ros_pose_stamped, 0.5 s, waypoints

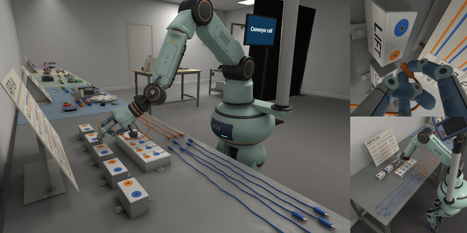R 658 -28 92, 73 -33 -59, 56 -19 80, 18, tips 0 28 102, 12 0 143, -9 -6 139. Base. Camera 826 714 390, -53 -79 -30, -83 55 1
pose: {position: {x: 0.6580, y: -0.0275, z: 0.0916}, orientation: {x: 0.735, y: 0.506, z: 0.233, w: 0.387}}
gripper: {position: 0.0181}
thumb: {thumb_x: 0.0000, thumb_y: 0.0283, thumb_z: 0.1016}
index: {index_x: 0.0125, index_y: -0.0005, index_z: 0.1434}
middle: {middle_x: -0.0088, middle_y: -0.0055, middle_z: 0.1392}
base: {forward: 0.0000, left: 0.0000, turn_left: 0.000}

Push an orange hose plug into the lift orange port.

pose: {position: {x: 0.6617, y: -0.0287, z: 0.0831}, orientation: {x: 0.693, y: 0.542, z: 0.216, w: 0.423}}
gripper: {position: 0.0161}
thumb: {thumb_x: 0.0000, thumb_y: 0.0282, thumb_z: 0.1016}
index: {index_x: -0.0079, index_y: -0.0041, index_z: 0.1316}
middle: {middle_x: 0.0099, middle_y: -0.0049, middle_z: 0.1285}
base: {forward: -0.0001, left: 0.0000, turn_left: 0.000}
